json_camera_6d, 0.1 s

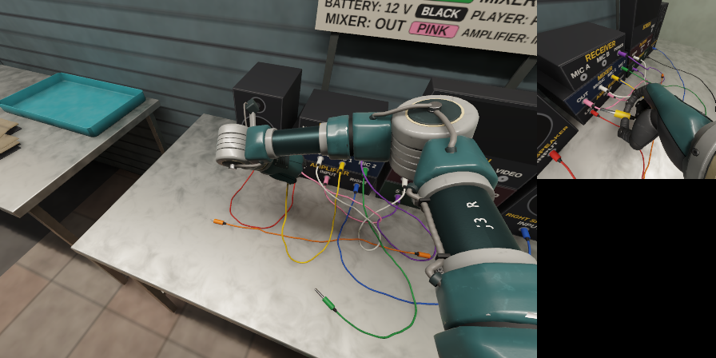R 50 -30 660, 6 19 98, 99 9 -8, 2, tips 18 33 107, 21 56 109, 7 45 63, -10 42 56, -22 42 51. Base. Camera 650, 0 -67 -74
{"arm": {"position": [0.050, -0.030, 0.660], "rotation": [0.106, -0.977, 0.185, 0.993, 0.093, -0.077], "gripper": 0.002, "thumb": [0.018, 0.033, 0.107], "index": [0.021, 0.056, 0.109], "middle": [0.007, 0.045, 0.063], "ring": [-0.010, 0.042, 0.056], "little": [-0.022, 0.042, 0.051]}, "base": [0.000, 0.000, 0.000]}

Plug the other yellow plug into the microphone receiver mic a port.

{"arm": {"position": [0.088, -0.057, 0.673], "rotation": [0.221, -0.960, 0.170, 0.966, 0.193, -0.170], "gripper": 0.001, "thumb": [0.018, 0.037, 0.104], "index": [0.021, 0.047, 0.103], "middle": [0.007, 0.045, 0.062], "ring": [-0.010, 0.043, 0.056], "little": [-0.022, 0.042, 0.051]}, "base": [0.000, 0.000, 0.000]}
